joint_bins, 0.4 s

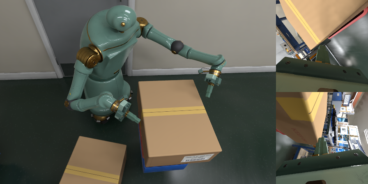R joints 23 35 7 138 37 -56 107, 624 -307 778, 98 14 -16, 11 32 94, 0. L joints 105 8 -27 31 102 -96 23, 836 102 787, 27 -72 -64, 36 69 -63, 0. Torso joints 40. Camera 886 -695 1582, -37 52 -77, 77 63 6

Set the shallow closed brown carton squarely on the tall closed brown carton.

128 128 128 128 128 128 129 0 131 126 128 122 127 129 125 0 128
